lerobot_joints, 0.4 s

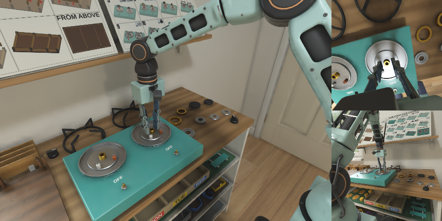R joints 8 37 30 85 -19 64 26, 569 117 872, 0 0 -100, 0 -100 0, 32. Torso joints 231. Base. Camera 101 426 1291, 66 -53 -53, -64 -77 -2
{"j1.pos": 7.9, "j2.pos": 36.6, "j3.pos": 30.1, "j4.pos": 84.8, "j5.pos": -19.4, "j6.pos": 63.9, "j7.pos": 25.8, "grip.pos": 23, "t1.pos": 230.9, "forward.pos": 0.0, "left.pos": 0.0, "turn_left.pos": 0.0}

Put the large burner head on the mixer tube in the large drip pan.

{"j1.pos": 13.3, "j2.pos": 33.0, "j3.pos": 33.2, "j4.pos": 85.6, "j5.pos": -18.9, "j6.pos": 66.9, "j7.pos": 11.5, "grip.pos": 23, "t1.pos": 231.0, "forward.pos": 0.1, "left.pos": -0.1, "turn_left.pos": 0.0}
